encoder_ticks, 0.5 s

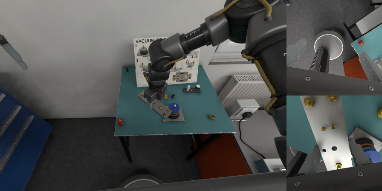R joints 108 8 -126 103 -53 10 -36, 495 -95 105, 1 0 -100, 63 -78 0, 56. L joints 161 42 -134 121 -76 46 -168, 392 340 420, 0 0 -100, 61 -79 0, 110. Torso joints 758. Base. Camera 127 -7 628, 63 -5 -78, -9 -100 0
3274,2134,609,3224,1443,2157,1642,56,3880,2521,527,3422,1186,2575,142,110,758,0,0,2048

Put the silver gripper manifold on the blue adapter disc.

3311,2300,602,3330,1407,2131,1097,46,3880,2523,525,3423,1185,2574,141,110,759,0,0,2048
